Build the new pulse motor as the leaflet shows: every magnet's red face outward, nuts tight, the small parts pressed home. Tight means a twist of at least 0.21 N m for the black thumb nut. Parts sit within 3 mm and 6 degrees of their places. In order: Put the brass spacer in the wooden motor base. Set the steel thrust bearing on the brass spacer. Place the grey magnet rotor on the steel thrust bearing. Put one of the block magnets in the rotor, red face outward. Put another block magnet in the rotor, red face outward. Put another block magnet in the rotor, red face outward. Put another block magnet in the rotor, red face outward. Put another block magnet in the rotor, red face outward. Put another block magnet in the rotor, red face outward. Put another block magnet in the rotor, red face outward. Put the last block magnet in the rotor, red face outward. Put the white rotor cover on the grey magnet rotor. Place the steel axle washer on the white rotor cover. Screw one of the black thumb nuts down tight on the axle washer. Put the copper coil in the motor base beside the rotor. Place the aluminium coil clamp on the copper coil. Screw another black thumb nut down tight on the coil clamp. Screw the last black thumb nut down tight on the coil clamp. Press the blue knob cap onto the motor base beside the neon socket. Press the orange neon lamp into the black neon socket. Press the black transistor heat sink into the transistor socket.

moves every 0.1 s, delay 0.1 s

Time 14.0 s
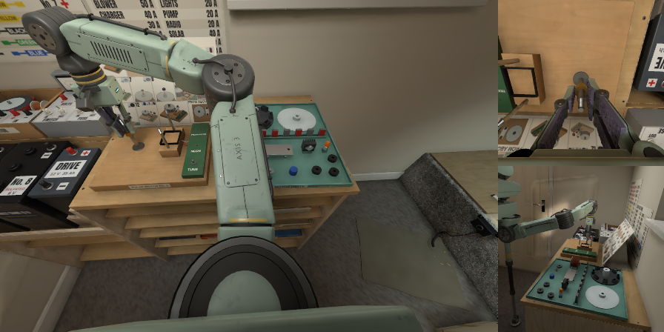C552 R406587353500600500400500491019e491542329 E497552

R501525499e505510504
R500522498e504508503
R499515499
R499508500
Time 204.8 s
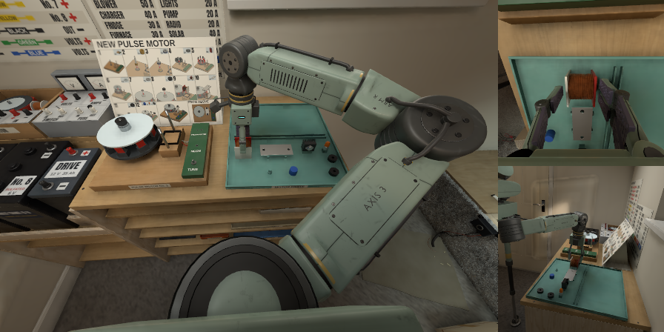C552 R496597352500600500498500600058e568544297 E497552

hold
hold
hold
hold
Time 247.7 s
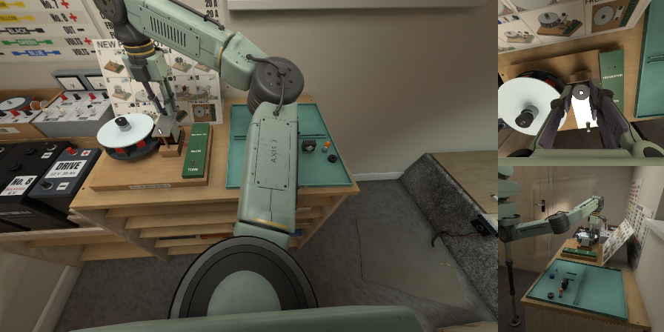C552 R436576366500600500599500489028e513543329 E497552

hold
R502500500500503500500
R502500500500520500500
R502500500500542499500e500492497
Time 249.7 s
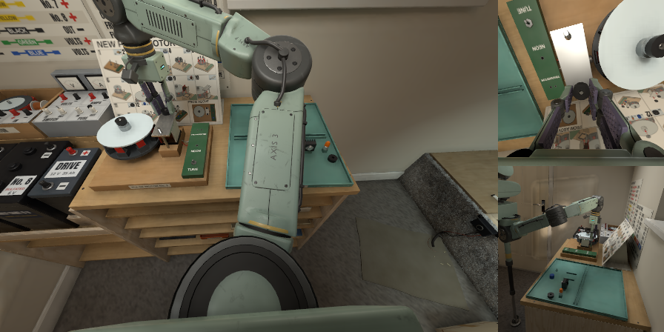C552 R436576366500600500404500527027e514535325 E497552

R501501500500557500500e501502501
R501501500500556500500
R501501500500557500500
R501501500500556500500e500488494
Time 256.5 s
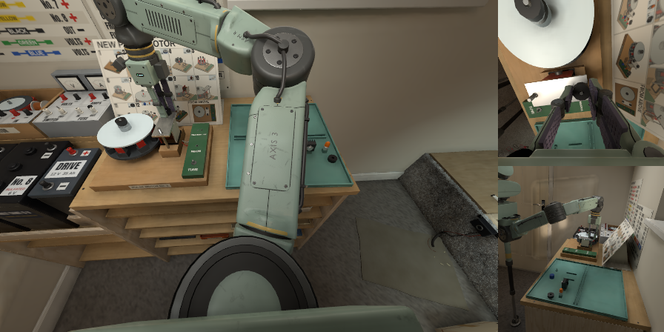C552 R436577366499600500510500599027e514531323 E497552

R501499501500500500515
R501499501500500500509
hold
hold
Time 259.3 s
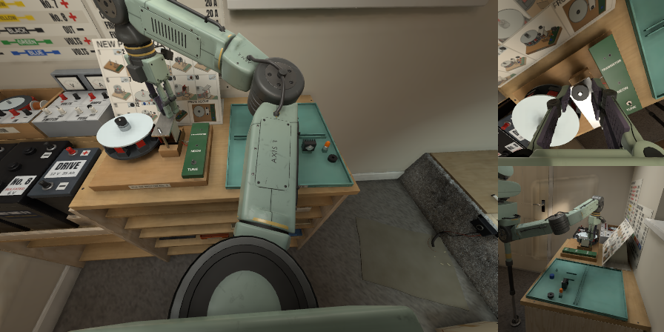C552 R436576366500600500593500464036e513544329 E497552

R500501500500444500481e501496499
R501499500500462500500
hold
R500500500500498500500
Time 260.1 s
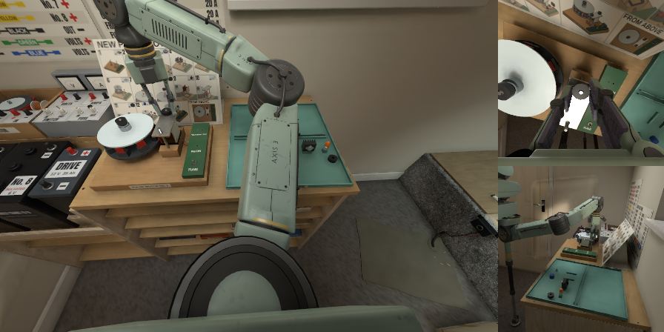C552 R436577366500600500592500539029e514544329 E497552

R501500501500502500500
R501500501500520500500e500495498
R501500501500543500500
R502500501500556500500e501489496
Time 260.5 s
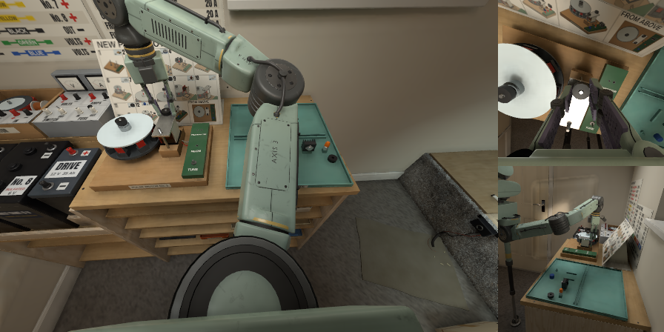C552 R436577366500600500596500529028e513543329 E497552

R502500501500559499500
R502499501499559499500e500487495
R502499501499558500500
R502499501500559499500e500486494
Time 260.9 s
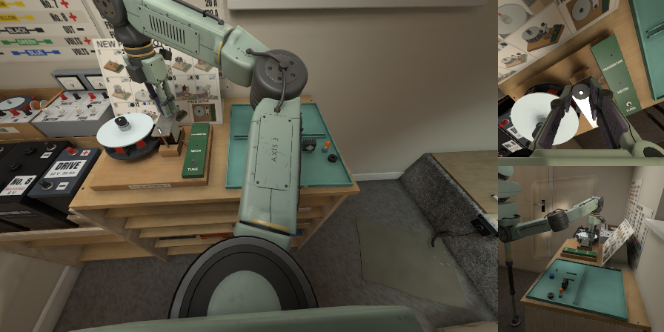C552 R435577366500600500585500447028e514539327 E497552

R502499501500559499500
R503499501500559499500
R503499500500559499500e501497498
R503499500500559499500
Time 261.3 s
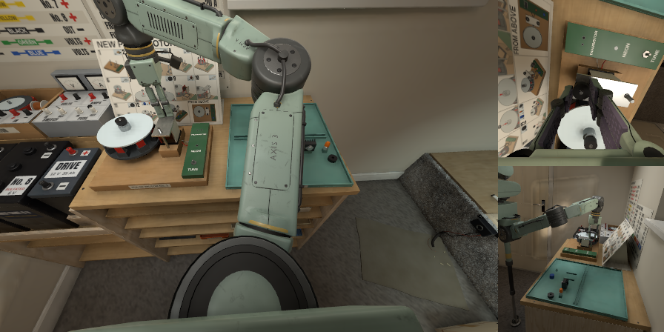C552 R435577366499600500514500401027e514535325 E497552

R502500500500559500500e500501501
R502499500500560500500
R502499500500559499500e500502501
R502499500499560499500
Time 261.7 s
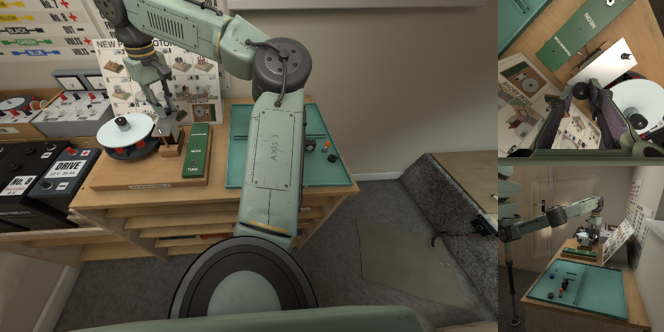C552 R436577366499600500433500426027e514534325 E497552

R502499499499559500500e501501500
R502499499500559500500
R502499499500558500500
R502500500500559500500e501502501
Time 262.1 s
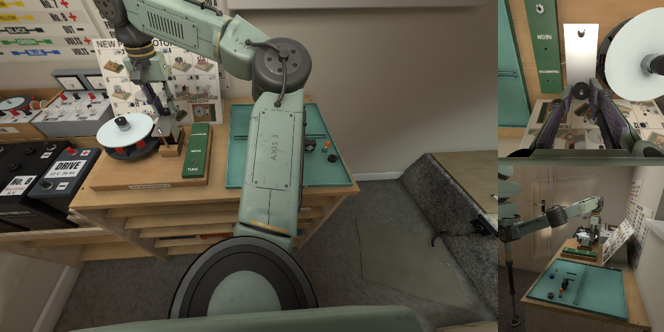C552 R436577366500600500400500505027e514534325 E497552

R502500500500559500500
R502500500500559500500e501503501
R501500500500559500500
R501500500500539500500
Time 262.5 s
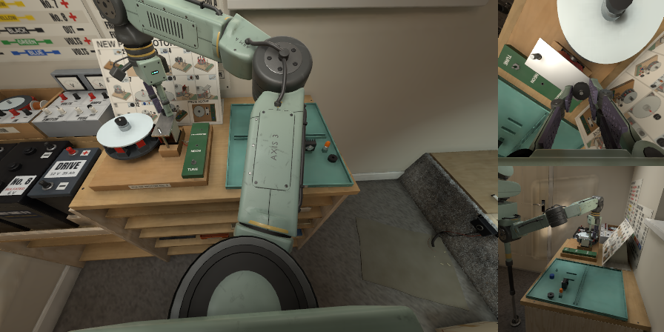C552 R436577366500600500440500580027e514535325 E497552

R501500500500515500500
R502500500500504500500
hold
hold
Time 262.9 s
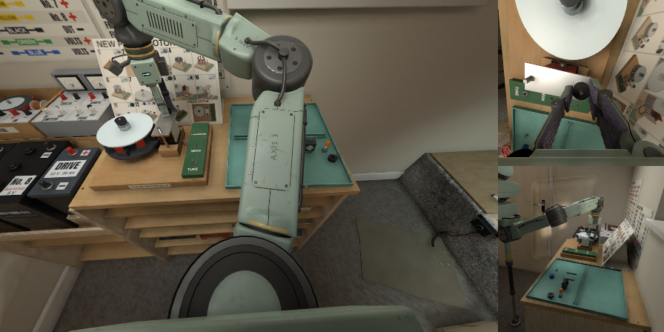C552 R436577366500600500472500596027e514534325 E497552

R500500500
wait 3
R501500500500500500515
R501500500500500500512
hold
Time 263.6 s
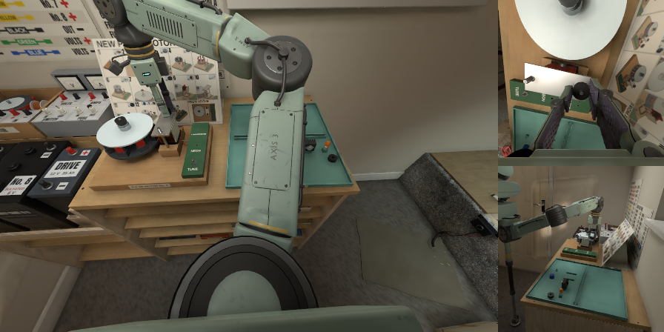C552 R436577366500600500472500596030e514534325 E497552

hold
hold
hold
R500492500
R501484501500499500500
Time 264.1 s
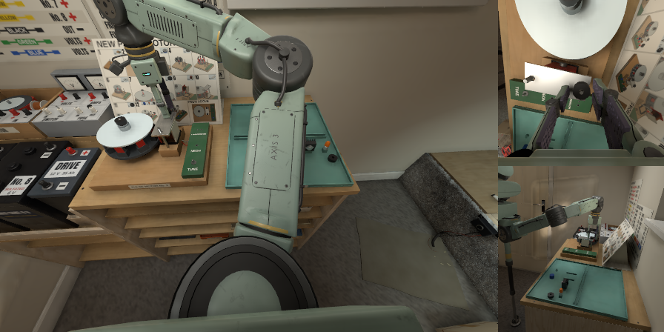C552 R436577366500600500472500596039e514534325 E497552

R505478500500496500500
R512477499500492500503
R527489497500484500500
R541504494500477500500e539505493
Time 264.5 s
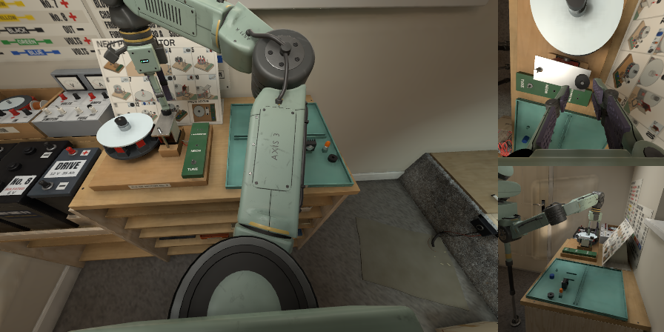C552 R438568366500600500466500594041e515531323 E497552

R553513493499471500500e550510490
R559513492499468500500e553515487
R560512490500466500500e554520484
R561512489500465499500e551523482
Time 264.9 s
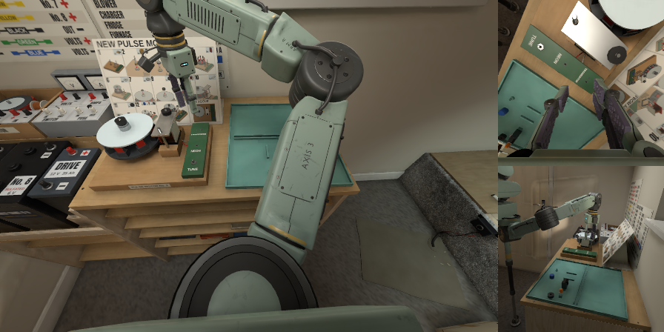C552 R460571363499600500431499573042e535536319 E497552

R560513488499465499500e548518476
R561514488499465499500e546511469
R561512488499465499500e543508465
R561511488499465499500e540506461
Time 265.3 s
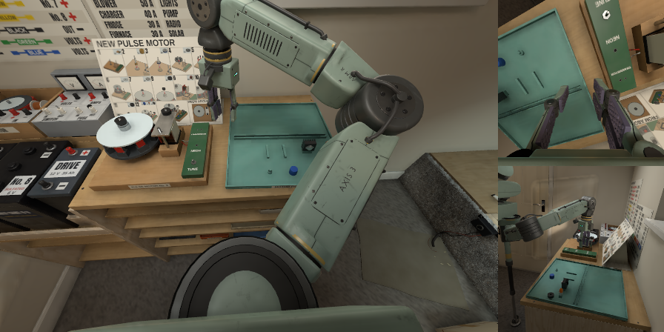C552 R486577358499600500404499528042e557543308 E497552

R560511489500465500500e535500457
R559510489500466500500e531503458
R562509489499465499500e527503458
R561510490499465499500e522501459
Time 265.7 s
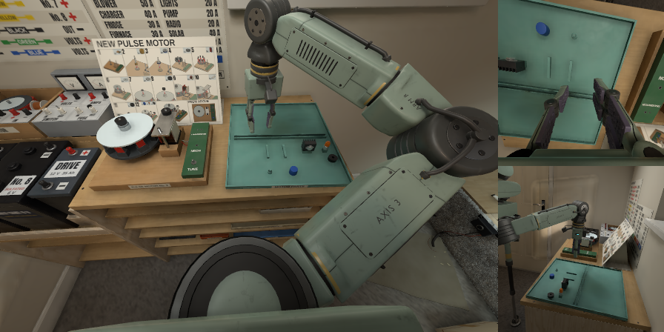C552 R513582353499600501403499475042e573546290 E497552

R561512491500466499500e520504459
R563513491500465500500e517502458
R562513490500465500500e514506463
R561512490500466499500e510502466
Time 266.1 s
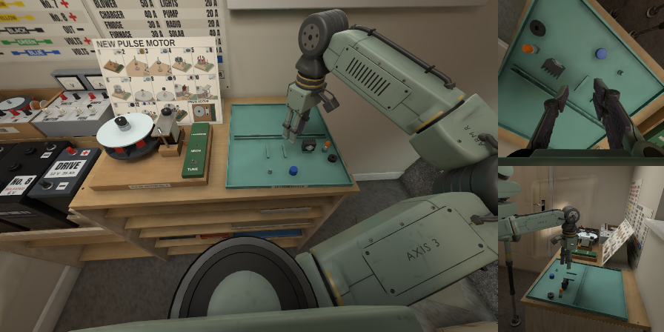C552 R540587349499600500428499430042e582547272 E497552

R556510491500469499500e508505472
R548508492500473499500e507510479
R535508494500479499500e505510486
R525508495500485499500e502501489
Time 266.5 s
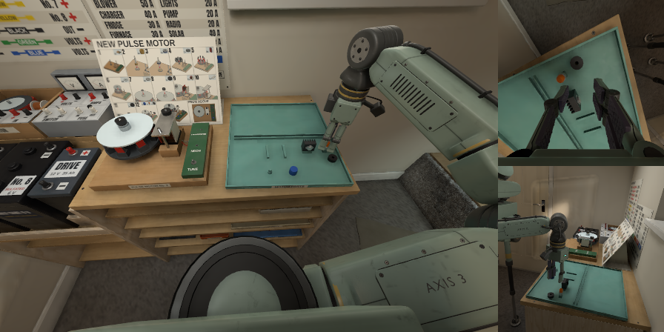C552 R564591345499600500467500406042e586550260 E497552

R514507498500490499500e500495492
R507506500500494500500e499494496
R504504500500497500500e499496498
R502503500500498500500
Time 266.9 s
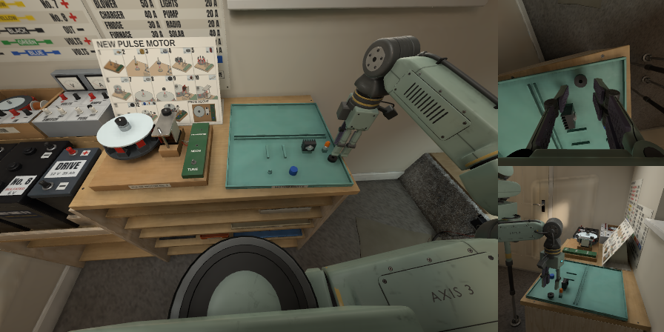C552 R572594344500600500484500401042e587550256 E497552

R501502500
hold
hold
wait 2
R499505500500501500500
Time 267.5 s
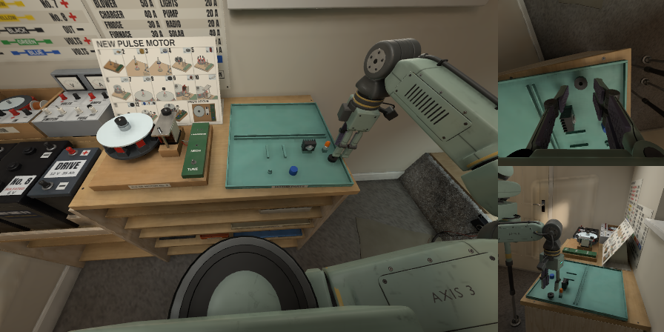C552 R572595344500600500486500401042e587550256 E497552

R498511500500502500500
R497520500500504499500
R497525500500504499500
R498521500501503500500
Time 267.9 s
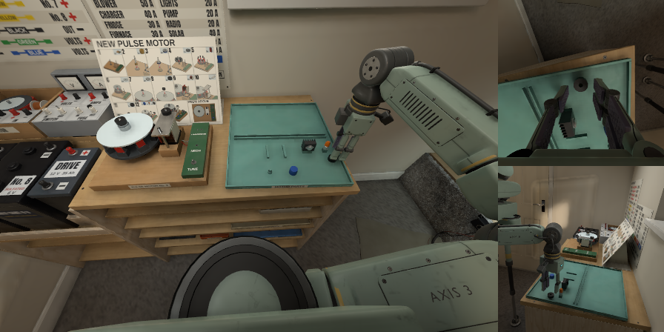C552 R572600344500600500482500402042e587552256 E497552

R499514500e501504499
R500507500
R500502500
hold
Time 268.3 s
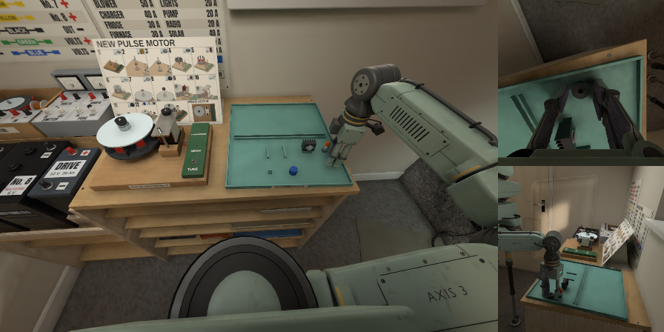C552 R571607344500600500479500402042e588555255 E497552

R500500500500500500475
hold
hold
hold
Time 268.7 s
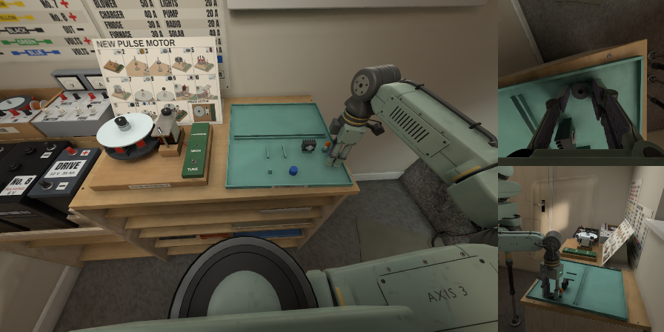C552 R571607344500600500479500402035e588555255 E497552

hold
hold
hold
hold
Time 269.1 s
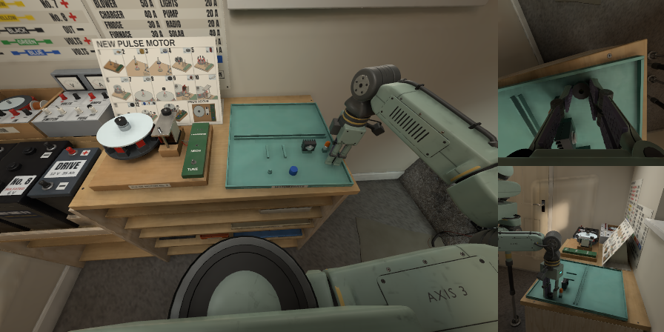C552 R571607344500600500479500402028e588555255 E497552

hold
hold
R500493500
R500483500
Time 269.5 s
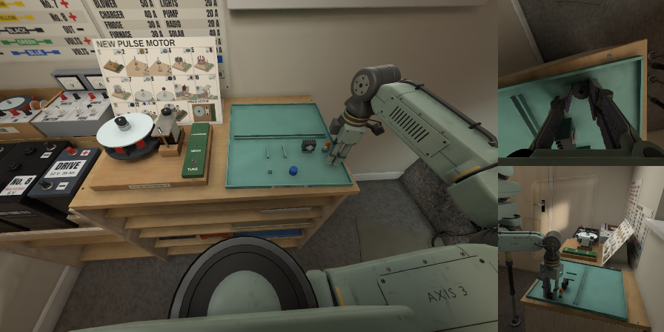C552 R571607344500600500479500402028e588555255 E497552

R500469500500499500500
R497458500500497500500e494479504
R484459500499490500500e493478507
R470467501499482500500e494485510
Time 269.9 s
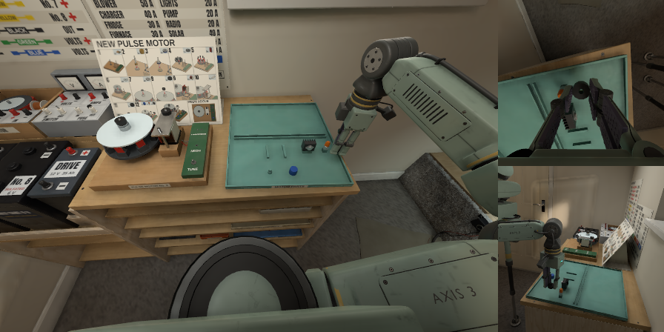C552 R570592344500600501483501401028e586549256 E497552

R456479501500473500500e495492515
R446486501500466500500e495496520
R438489502499462500500e493497527
R435492503499460501500e491499533
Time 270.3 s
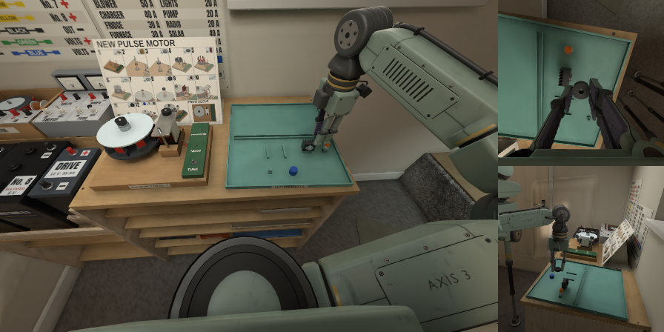C552 R549583344501600500527500404028e584545262 E497552

R437493502500461501500e490501534
R437492500500460501500e487501537
R440492499500462500500e484500538
R441491499500462500500e480498539
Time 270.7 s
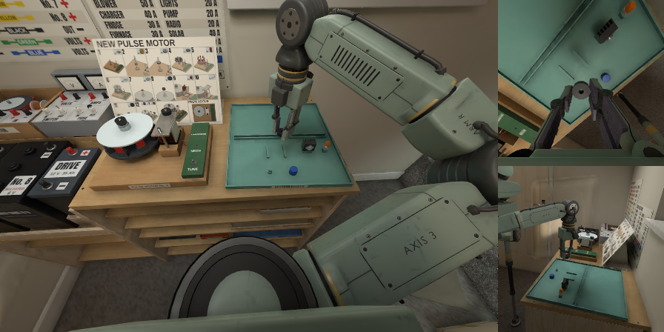C552 R522579345501600500577500436028e579544277 E497552

R438490500499460501500e475498543
R439489501499461501500e470498544
R437489500500461501500e465498544
R436490498500462501500e461497542
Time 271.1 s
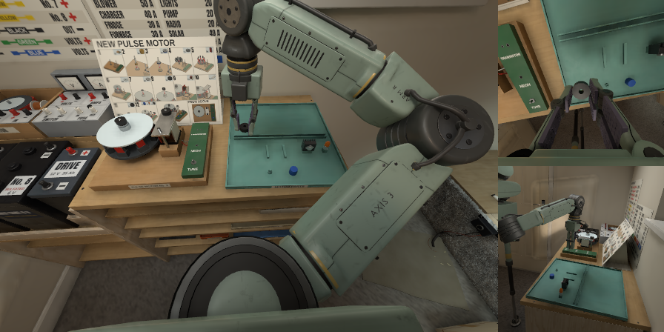C552 R494575344501600500600499491028e568543296 E497552

R437491499500462501500e457498540
R438492501500461501500e453499538
R436492502500460501500e448499535
R436492502501462501500e445499531
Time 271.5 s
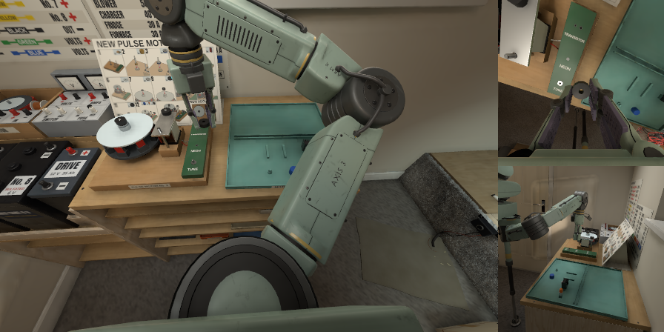C552 R467571344501600499588500548028e549542314 E497552

R442494501501465501500e448500525
R453497500501471501500e457502518
R466500500501478501500e469504512
R476503500500484500500e479503507
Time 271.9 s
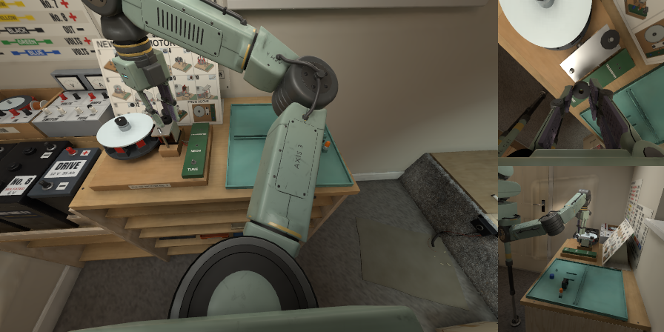C552 R443569344500600500554500584028e526541325 E497552

R486504501500490500500
R492504500500494501500
R496504500500496501500
R498504500
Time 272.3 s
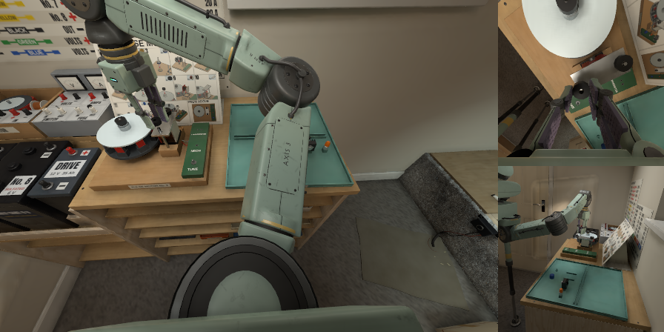C552 R437570344500600500541500591028e519543327 E497552

R499502500500499500500
hold
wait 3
R501501500
R501502499
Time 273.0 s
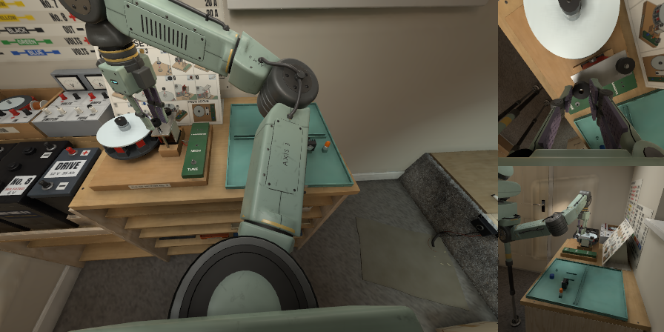C552 R437571344500600500540500592028e519544328 E497552

R501503499
hold
R501502500
R501503500
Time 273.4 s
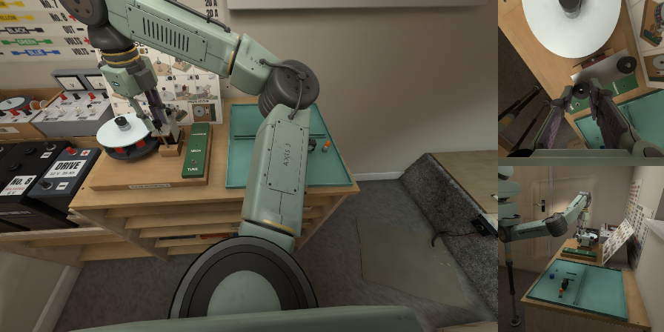C552 R437572344500600500540500592028e520544328 E497552

R501504500
R501505500
R501505500
R501505500
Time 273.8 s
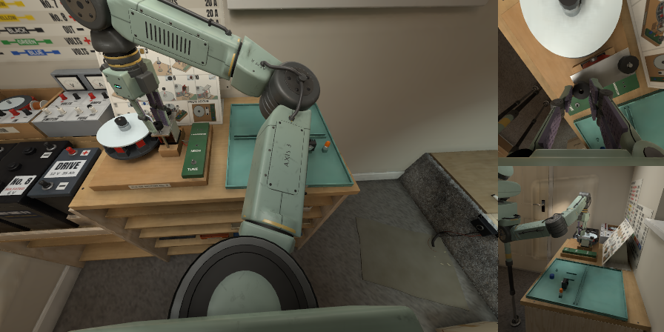C552 R438573344500600500540500592028e520545328 E497552

R500505500
R500505500
R500504500
hold
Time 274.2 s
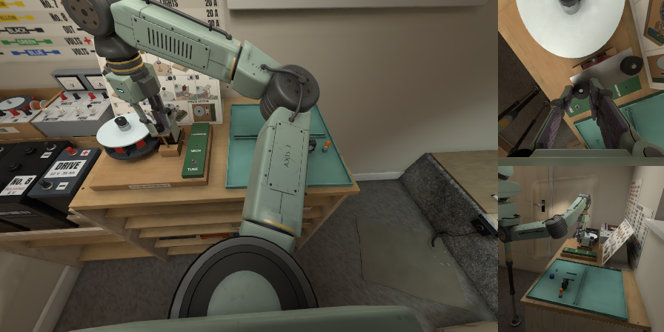C552 R438576344500600500540500592028e521547328 E497552

R500500500
hold
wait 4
R500501500500524500500
R500501500500548500500e504486494
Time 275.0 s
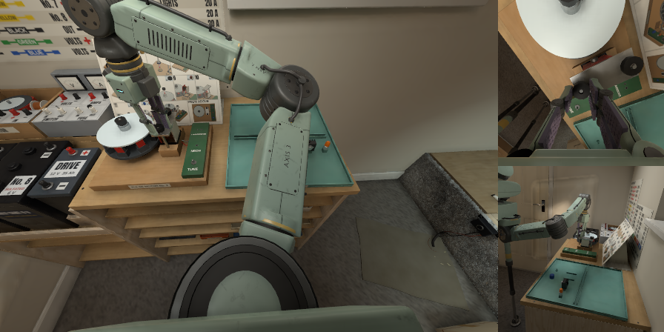C552 R437576344500600500543500590028e521547329 E497552

R499501500500558500500
R499501500500559500500e503481492
R499501500500558500500
R499501501500558500500e502479490
